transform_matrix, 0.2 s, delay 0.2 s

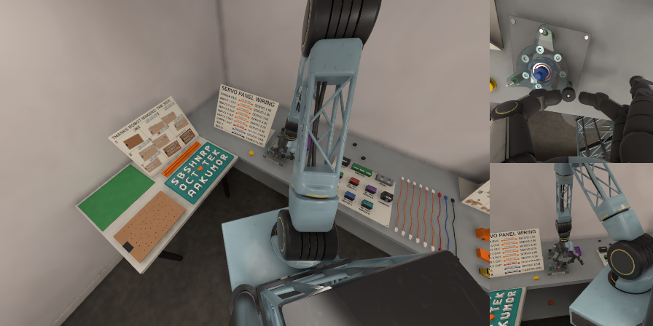R 528 -188 63, 1 0 -100, -63 -78 -1, 27, tips 0 -28 157, 30 109 169, 0 22 159, -30 109 168. Base. Camera 9 186 872, 54 -13 -83, -24 -97 0
matrix: 0.780 -0.626 0.009 0.528 -0.626 -0.780 0.000 -0.188 0.006 -0.006 -1.000 0.063; gripper: 0.027; thumb: 0.000 -0.028 0.157; index: 0.030 0.109 0.169; middle: 0.000 0.022 0.159; ring: -0.030 0.109 0.168
base: 0.000 0.000 0.000

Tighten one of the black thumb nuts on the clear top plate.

matrix: 0.823 -0.567 0.008 0.527 -0.567 -0.823 0.002 -0.189 0.006 -0.006 -1.000 0.063; gripper: 0.030; thumb: 0.000 -0.029 0.158; index: 0.030 0.124 0.158; middle: 0.000 0.024 0.160; ring: -0.030 0.123 0.158
